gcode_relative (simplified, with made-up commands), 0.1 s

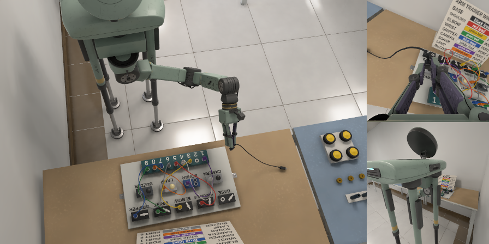R 652 380 227, 79 -7 -60, 15 -94 31, 13. Base. Camera 1052 -5 1533, -38 14 -92, 23 97 6

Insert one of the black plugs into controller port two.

G91 G1 X-10.3 Y-20.4 Z-13.1 A2.9 B0.6 C-1.4 S0.2
